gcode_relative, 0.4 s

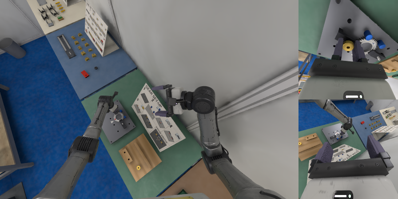R 391 -53 515, 22 85 -47, 85 6 52, 94. L 515 254 71, 0 0 -100, -61 -79 0, 28. Base. Camera 216 -4 990, 36 -3 -93, -8 -100 0

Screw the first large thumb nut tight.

T2 G91 G1 X0.0 Y0.1 Z0.0 A-0.3 B-0.1 C-17.3 S0.0
